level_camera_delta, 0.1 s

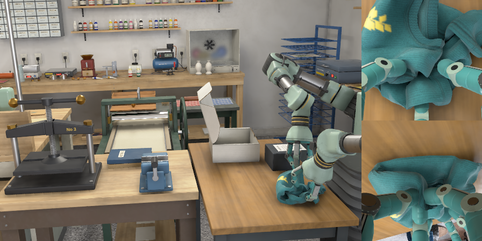R 398 551 1294, -9 93 -35, 57 -23 -79, 2, tips 0 -10 144, 9 4 142, -7 2 142. L 393 576 1184, -14 84 53, 88 -14 45, 41, tips 0 29 147, 24 -14 146, -25 -14 147. Base. Camera 622, -1 27 96, 100 3 0

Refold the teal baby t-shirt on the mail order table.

R500500500500500500508t500518489i477488483m521490484 L500494496500500500504t500502500i502499500m498499500 B500500500
